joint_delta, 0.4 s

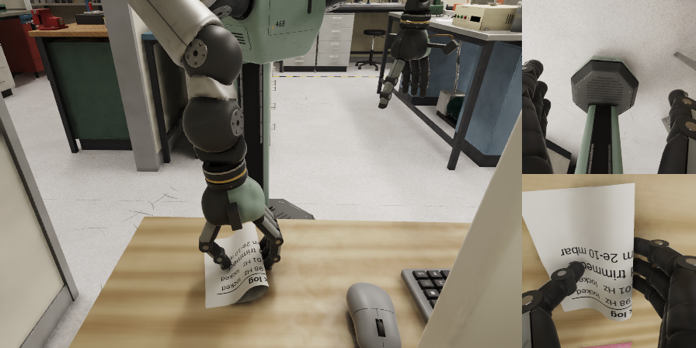R joints -56 119 24 85 -48 23 57, 521 -518 768, 9 13 -99, 55 82 15, 48, tips 0 -36 145, 23 29 147, 0 30 147, -23 30 146. L joints 119 10 -109 100 -71 25 -90, 485 -2 923, 0 0 -100, 0 -100 0, 126, tips 0 76 145, 23 -74 147, 0 -74 147, -23 -74 147. Torso joints 623. Camera 841 -778 1149, -64 59 -49, 68 74 -1

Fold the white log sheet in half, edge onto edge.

R502490504501507506501515t500492500i500506500m500506500r500506500
